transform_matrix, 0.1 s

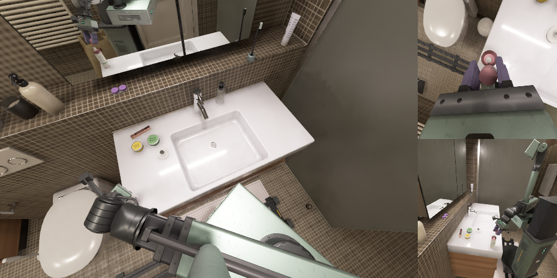R -164 488 973, -9 51 -86, 98 18 0, 33. Base. Camera 2 214 1522, 34 32 -88, 69 -73 0
matrix: -0.153 0.985 -0.086 -0.164 0.845 0.175 0.506 0.488 0.513 0.004 -0.858 0.973; gripper: 0.033
base: 0.000 0.000 0.000

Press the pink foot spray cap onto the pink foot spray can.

matrix: -0.149 0.985 -0.092 -0.166 0.848 0.175 0.501 0.507 0.509 -0.003 -0.861 0.974; gripper: 0.000
